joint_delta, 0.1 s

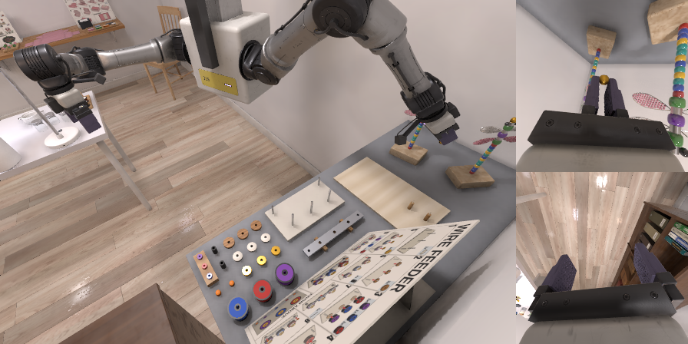R joints 95 21 -72 84 -88 110 -116, 559 -81 1087, 0 0 -100, 0 100 0, 94. L joints 151 43 86 110 131 12 97, -44 786 969, -31 57 -76, -81 -58 -10, 13. Torso joints 330. Base. Camera 693 727 1450, -50 -48 -72, -61 79 -10

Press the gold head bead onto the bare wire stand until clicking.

L493472452537478605456487 B500500500
